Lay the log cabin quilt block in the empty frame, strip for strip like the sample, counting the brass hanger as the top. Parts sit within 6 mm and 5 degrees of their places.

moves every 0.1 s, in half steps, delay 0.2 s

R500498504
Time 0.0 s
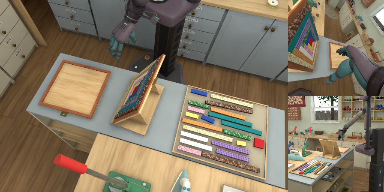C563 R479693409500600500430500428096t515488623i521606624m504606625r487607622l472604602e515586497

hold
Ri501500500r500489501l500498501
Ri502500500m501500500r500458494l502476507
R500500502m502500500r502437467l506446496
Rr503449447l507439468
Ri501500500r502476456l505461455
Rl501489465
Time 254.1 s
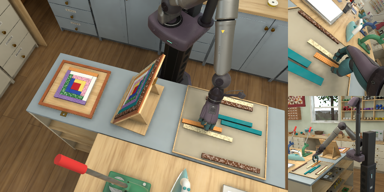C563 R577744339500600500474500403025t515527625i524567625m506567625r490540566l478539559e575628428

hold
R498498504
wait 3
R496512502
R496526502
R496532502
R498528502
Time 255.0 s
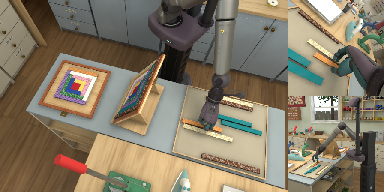C563 R577744339500600500474500403025t515527625i524567625m506567625r490540566l478539559e575628428

hold
hold
R501500506
R503500510
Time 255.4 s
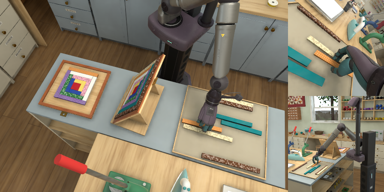C563 R576749339500600500474500403025t515527625i524567625m506567625r490540566l478539559e578632426

R504500515
R502498514
R501498512
hold
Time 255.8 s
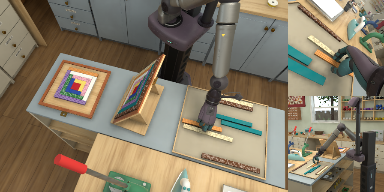C563 R577749340500600500474500403025t515527625i524567625m506567625r490540566l478539559e579632427

R500498500
R498500496
R498506496
R498510498
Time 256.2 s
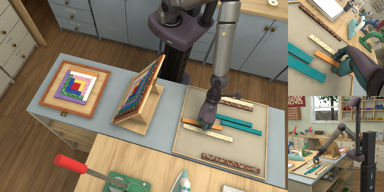C563 R577749341500600500474500403025t515527625i524567625m506567625r490540566l478539559e579631428

R498510500
hold
hold
hold
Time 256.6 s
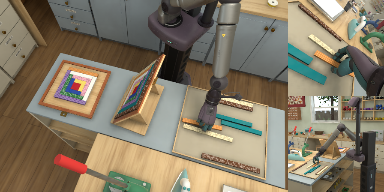C563 R577750340500600500474500403025t515527625i524567625m506567625r490540566l478539559e579633427

hold
Rt500506500i500496500m500496501
hold
Rt500506500i500495500m500496500
R500498502t500501499i500495500m500500499
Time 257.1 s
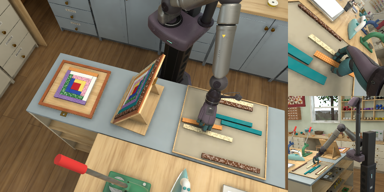C563 R576751340500600500474500403023t515528625i524566625m506566625r490540566l478539559e580633427

Rt500503499i500499500m500498499
Rt501508498i499498499m500496499r500500499
Rt501513497i499497499m500494499r500500497l501500498
Rt501515496i499495498m500494498
Rt501513496m499493497r500500497l501501497
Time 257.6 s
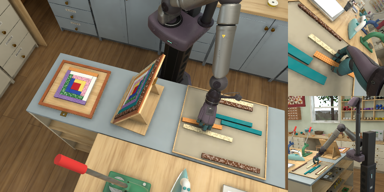C563 R576751340500600500474500403018t515530625i524563626m506563625r490540566l478539559e579633426

Rr500500497
Rl501500498
R500492502r500500497l500500498
R500482502
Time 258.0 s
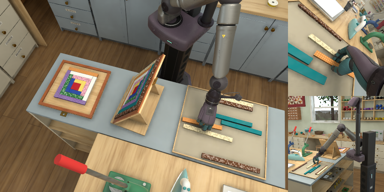C563 R577751340500600500474500403017t515531624i524563625m506563625r490540562l479540556e579633426

R500462502r500501497l500500498
R498448504
R498438502m500494498r500501497l500501498
R498440504
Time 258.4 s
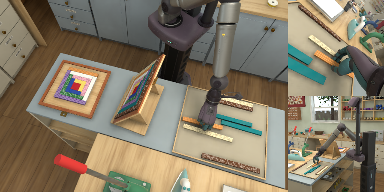C563 R577748340500600500474500403017t515531624i524563625m506563625r490541559l479540554e578631427

R502456502
R500474502r500501499l500501499
hold
hold
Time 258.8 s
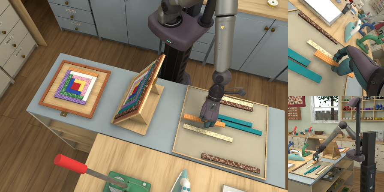C563 R576739340500600500474500403017t515531624i524563625m506563626r490541557l478541552e574625430

R500498502
hold
R496488504
R485468504500496500500
R469436507502492500500
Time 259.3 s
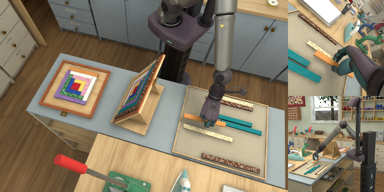C563 R576738340500600500474500403017t515531624i524563625m506563626r490542556l478542551e573625431

R453404511502486500500
R436378513504482500500
R426360518504476500500
R415350519506472499500
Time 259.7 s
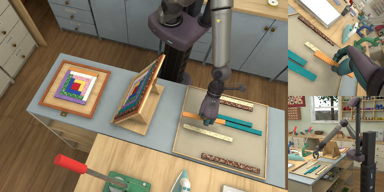C563 R573730340500600501477501403017t515531624i524563625m506563626r490542556l478542551e565619433

R409348523506468499500
R403350526508464501500
R398354529508460501500
R392360535508458501500
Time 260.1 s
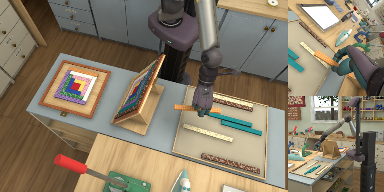C563 R559707343500600504491504400017t515531624i524563625m506563626r490542556l478542551e543608443

R383370540508456501500
R375382545508454501500
R364396548508452503500
R355416555510452503500
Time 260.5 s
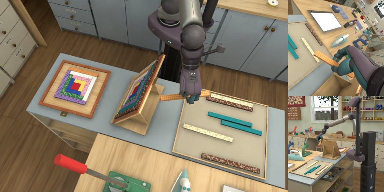C563 R542684348497600508514508401017t515531624i524563625m506563626r490542556l478542551e530603456

R347438560510452503500t500512497r499501499
R342468566510452503500
R338498567508454503500
R342530570508454505500
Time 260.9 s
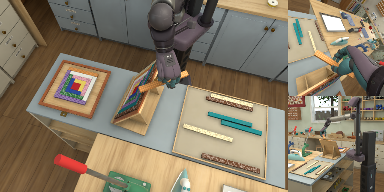C563 R519669357493599511539513409017t515531624i524563625m506563626r490542556l478542551e524602461

R346556570508454505500
R356578569507456507500
R364594566507456507500
R375608561505458507500
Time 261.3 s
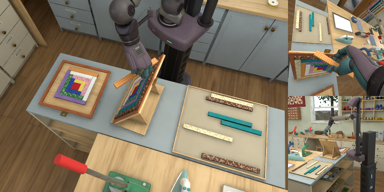C563 R493672367487598512561518423017t515531625i524563625m506563626r489543556l478542551e516604460

R383620558505460507500
R392628555503462506500
R398634553503464506500
R402638550501466506500
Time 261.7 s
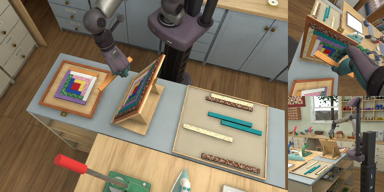C563 R471689377481597512577523440017t515531625i524563625m506563626r489543556l478542551e504609456

R407644546501470506500
R411646545501472506500
R417644541501476506500
R426634536501480506500
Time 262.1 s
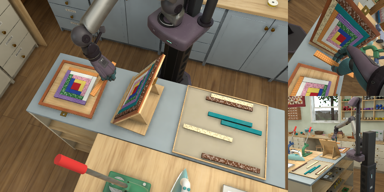C563 R454711385475597509586526457017t514531625i524563625m506563626r489543556l478542551e490618452

R438620532502484504500
R451598525500488504500
R464574518500492502500
R477548512
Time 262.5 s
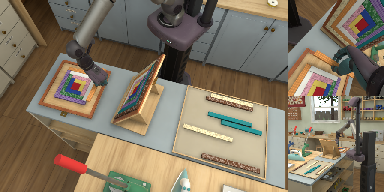C563 R441734391472596507590529468017t514531625i524563625m506563626r489543556l478542551e478630449

R489526507
hold
hold
hold
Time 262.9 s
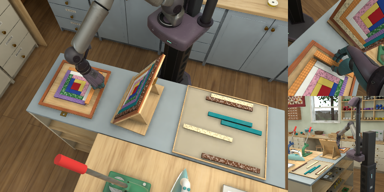C563 R436745393471596506591529471017t514531625i524563625m506563626r489543556l478542551e472636448

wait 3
R502498500
hold
hold
R502512502
R502524502
R502528502
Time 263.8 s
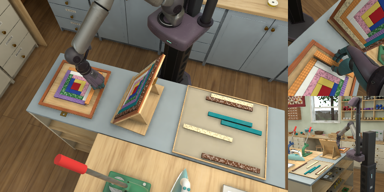C563 R436745393471595506591530471017t514531625i524563625m506563626r489543556l478542551e472636448

R502524502
R500512502
R498506504
R496500504
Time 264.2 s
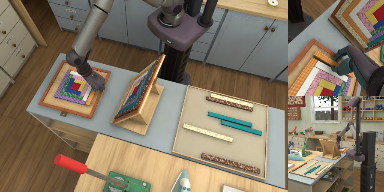C563 R436749393471596506591529471017t514531625i524563625m506563626r489543556l478542551e471638447

R494500503t500509498i499496499m500495498
Rt500503499i500499499m500498499
Rt500499500i500501500m500501500
Rt500497500i500503500m500503500
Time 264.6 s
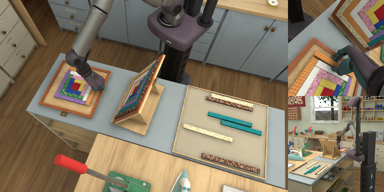C563 R435750393471595506591530471017t514531625i523563625m506563626r489543556l478542551e471639447

Rt500496500i500504500m500504500
Rt500497500
Ri500501500r500499502l500500502
Rl500500503
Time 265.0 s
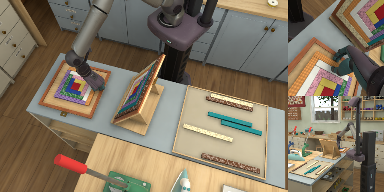C563 R435750393471595506591530471024t514527625i524566625m506567626r489543556l478542551e470639447

hold
Rr500500502
Rl500499501
Rr500500502
hold
